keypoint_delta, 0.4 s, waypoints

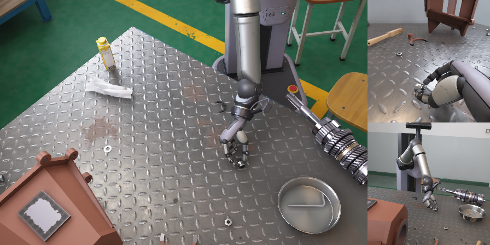R 85 911 532, 27 68 -68, -93 0 -37, 8, tips 15 25 104, 13 54 104, 6 38 53, -8 35 48. Camera 930, -6 80 59, 100 8 0

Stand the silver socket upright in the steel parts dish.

R500503499505502504496502500t499497500i500503500m500499501r500499501
